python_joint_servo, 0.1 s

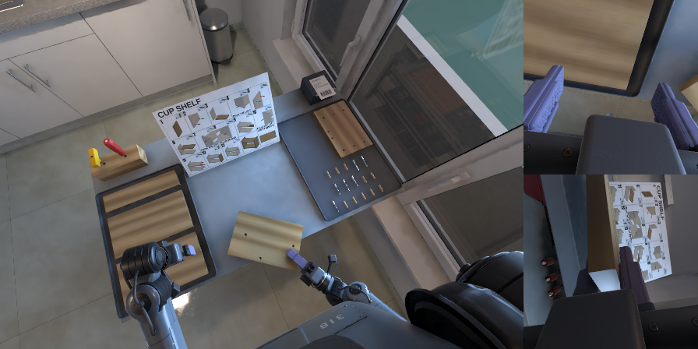R joints -40 6 -9 69 -31 57 -118, 164 -115 39, 89 45 0, 0 0 100, 20. L joints -22 -3 1 124 -11 -102 8, 301 231 150, 0 0 -100, 0 -100 0, 94. Torso joints 597. Base. Camera 209 -21 902, 30 -13 -94, -40 -92 0
right.servo_j([-0.693, 0.107, -0.151, 1.200, -0.538, 1.003, -2.054])
right.gripper.move(0.020)
left.servo_j([-0.383, -0.055, 0.025, 2.166, -0.196, -1.786, 0.148])
left.gripper.move(0.094)
torso.move(0.597)
base.move(0.000, 0.000, 0.000)

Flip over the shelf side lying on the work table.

right.servo_j([-0.684, 0.109, -0.157, 1.190, -0.542, 1.022, -2.055])
right.gripper.move(0.000)
